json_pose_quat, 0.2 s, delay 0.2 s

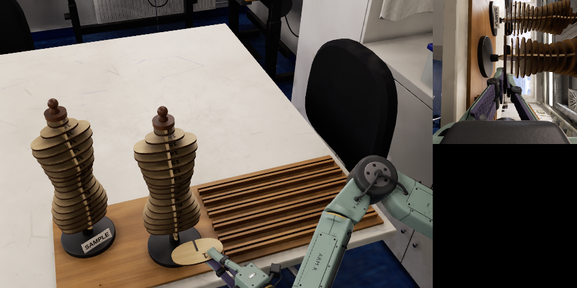R 160 656 82, 56 83 -5, 4 3 100, 4. Base. Camera -487 493 950, 76 18 -62, 23 -97 0
{"arm": {"position": [0.160, 0.656, 0.082], "rotation": [0.196, 0.216, 0.690, 0.663], "gripper": 0.004}, "base": [0.000, 0.000, 0.000]}

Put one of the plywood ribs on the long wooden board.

{"arm": {"position": [0.224, 0.589, 0.090], "rotation": [0.133, 0.279, 0.753, 0.580], "gripper": 0.000}}
